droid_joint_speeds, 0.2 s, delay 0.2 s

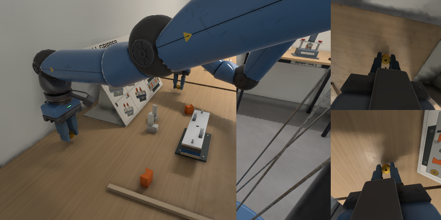R joints 25 13 97 0 -110 -115, 470 -398 37, 0 0 -100, 100 -1 0, 25. L joints -10 55 25 0 -80 9, 697 109 37, 0 0 -100, -2 -100 0, 25. Torso joints 665. Base. Camera 292 459 426, 23 -82 -52, -95 -30 6

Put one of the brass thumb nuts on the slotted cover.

[0.00, 0.01, 0.02, 0.00, -0.03, 0.00, 0.79, 0.00, -0.04, 0.11, 0.00, -0.07, 0.00, 0.80, 0.090, 0.000, 0.000, 0.00]
